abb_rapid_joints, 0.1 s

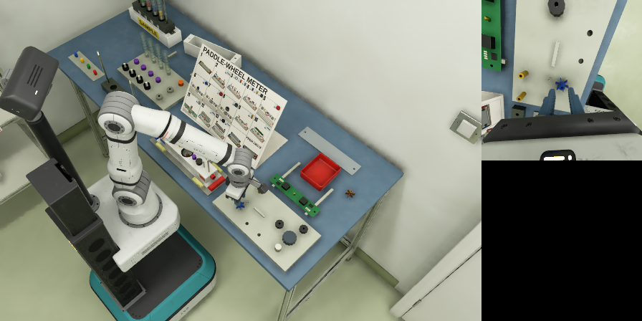R joints 51 2 122 0 57 -160, 297 -296 56, 0 0 -100, -95 -32 0, 25. Torso joints 352. Base. Camera -207 -819 1356, 39 40 -83, 72 -69 0
MoveAbsJ [51.4,1.7,121.7,0.2,56.6,-160.2], vmax, fine, tool0;
g_MoveTo 24.8;
Set_torso [351.8];
Set_base [0.0,0.0,0.0];

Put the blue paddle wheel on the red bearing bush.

MoveAbsJ [51.4,1.8,122.1,0.1,55.8,-160.1], vmax, fine, tool0;
Set_base [0.1,0.0,0.0];
